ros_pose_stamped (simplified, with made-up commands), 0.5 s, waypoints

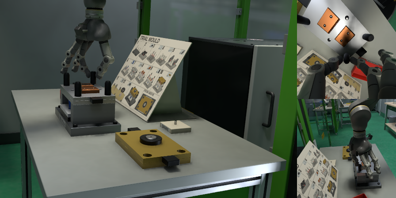R 558 -87 151, 0 0 -100, -51 86 0, 20, tips 0 -23 175, 30 101 173, 0 20 177, -30 101 173. Camera 41 -1190 340, 55 81 -22, 83 -55 5
pose: {position: {x: 0.5579, y: -0.0871, z: 0.1510}, orientation: {x: -0.262, y: 0.965, z: 0.000, w: 0.002}}
gripper: {position: 0.0197}
thumb: {thumb_x: 0.0000, thumb_y: -0.0227, thumb_z: 0.1755}
index: {index_x: 0.0303, index_y: 0.1007, index_z: 0.1732}
middle: {middle_x: 0.0000, middle_y: 0.0203, middle_z: 0.1773}
ring: {ring_x: -0.0303, ring_y: 0.1006, ring_z: 0.1734}

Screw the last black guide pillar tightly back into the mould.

pose: {position: {x: 0.5578, y: -0.0873, z: 0.1510}, orientation: {x: -0.526, y: 0.850, z: 0.000, w: 0.001}}
gripper: {position: 0.0212}
thumb: {thumb_x: 0.0000, thumb_y: -0.0236, thumb_z: 0.1755}
index: {index_x: 0.0303, index_y: 0.1113, index_z: 0.1675}
middle: {middle_x: 0.0000, middle_y: 0.0214, middle_z: 0.1773}
ring: {ring_x: -0.0303, ring_y: 0.1109, ring_z: 0.1675}
